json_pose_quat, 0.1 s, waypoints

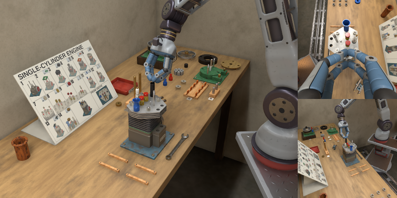R 676 -255 239, 32 43 -85, 84 -55 4, 0, tips 19 -4 146, 18 7 146, -18 7 146, -18 -4 146. Base. Camera 755 753 761, -5 -85 -52, -100 6 0
{"arm": {"position": [0.676, -0.255, 0.239], "rotation": [0.115, -0.844, -0.461, -0.251], "gripper": 0.000, "thumb": [0.019, -0.004, 0.146], "index": [0.018, 0.007, 0.146], "middle": [-0.018, 0.007, 0.146], "ring": [-0.018, -0.004, 0.146]}, "base": [0.000, 0.000, 0.000]}

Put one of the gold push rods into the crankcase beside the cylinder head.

{"arm": {"position": [0.676, -0.255, 0.248], "rotation": [0.116, -0.843, -0.460, -0.251], "thumb": [0.019, 0.005, 0.142], "index": [0.018, -0.006, 0.140], "middle": [-0.018, -0.007, 0.140], "ring": [-0.018, 0.010, 0.139]}}
